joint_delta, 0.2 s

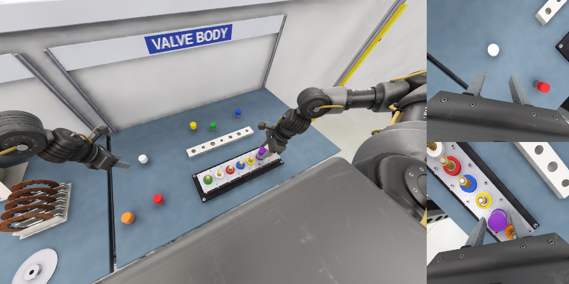R joints 99 80 -122 131 -55 -10 -105, 348 -394 95, 14 24 -96, 87 -50 0, 51. L joints 100 37 -115 111 -50 -3 -79, 530 184 143, 17 -30 -94, -87 -50 0, 51. Torso joints 824. Base. Camera 117 -32 652, 54 -26 -80, -43 -90 0

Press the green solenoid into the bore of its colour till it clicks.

R540505530520446535536500 L475481502462519497481500 B500500500
